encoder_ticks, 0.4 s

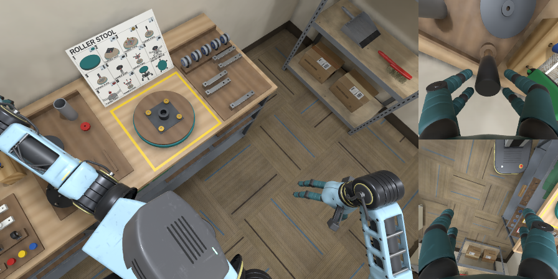R joints 115 71 -83 114 -69 115 137, 377 -302 1188, 0 0 -100, 0 100 0, 112, tips 19 -66 131, 19 66 131, -19 66 131, -19 -66 131. L joints -3 112 -82 48 -9 52 107, 97 831 972, -3 21 -98, -99 -17 0, 52, tips 19 34 131, 19 -34 131, -19 -34 131, -19 34 131. Torso joints 732. Base. Camera 118 -10 1861, 34 11 -93, 51 -86 9
3362,2859,1103,3339,1268,3351,3612,112,19,-66,131,19,66,131,-19,66,131,-19,-66,131,2019,3324,1116,2598,1944,2643,3265,52,19,34,131,19,-34,131,-19,-34,131,-19,34,131,732,0,0,2048

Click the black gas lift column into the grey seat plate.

3362,2859,1103,3340,1268,3351,3612,112,19,-66,131,19,66,131,-19,66,131,-19,-66,131,2014,3300,1120,2595,1941,2621,3268,52,19,34,131,19,-34,131,-19,-35,131,-19,35,131,732,0,0,2048
